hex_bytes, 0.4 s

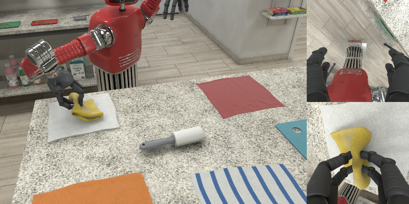R -313 608 919, 34 93 10, -89 36 -27, 5, tips 18 -13 145, 18 8 143, -18 10 144, -18 -12 145. L 101 396 1368, 0 100 0, -54 0 -84, 126, tips 18 74 147, 18 -74 147, -18 -74 147, -18 74 147. Camera 1549, -1 55 83, 100 2 0

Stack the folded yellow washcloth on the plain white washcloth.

7FC92F8B57867F3805FFF800800800800800800800800800800800800800800800800800800000800800800800800800800800800800800800
